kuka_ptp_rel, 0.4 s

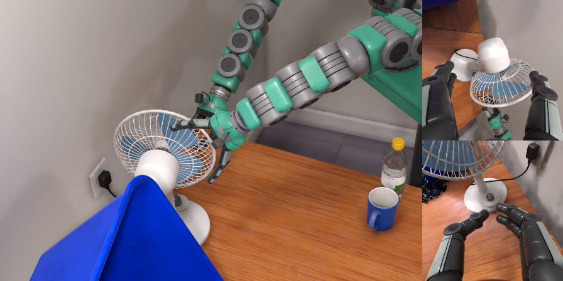R joints -15 11 37 25 1 0 20, 785 -189 152, 74 35 -57, 34 -93 -14, 11, tips 0 -15 146, 12 14 146, -12 14 146. L joints -2 16 0 12 36 17 106, 894 49 363, 57 -47 -67, 26 -67 69, 126, tips 0 75 145, 12 -74 147, -12 -74 147. Camera 1385 1168 1481, -32 -67 -67, -87 49 -8

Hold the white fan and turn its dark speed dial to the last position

R: PTP_REL {A1 -3.39, A2 0.43, A3 -0.14, A4 -1.09, A5 -4.80, A6 0.32, A7 7.13}
R: GRIP(12.1)
L: PTP_REL {A1 0.15, A2 0.59, A3 -0.55, A4 -0.53, A5 -0.41, A6 0.00, A7 4.45}
